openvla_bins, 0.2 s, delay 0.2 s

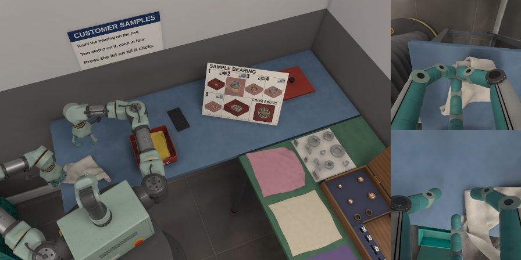R -540 51 1696, -1 54 84, 5 84 -54, 51, tips 0 -33 147, 29 17 147, -29 17 147. L -641 238 1574, -6 54 84, -82 -50 27, 2, tips 0 10 144, 7 -3 143, -8 -4 143. Base. Camera 1560, 1 -54 -84

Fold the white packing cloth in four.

130 127 128 128 129 129 91 128 128 128 128 128 128 128 128 128 129 127 129 128 128 128 1 128 128 128 128 128 128 128 128 128 128 128 129
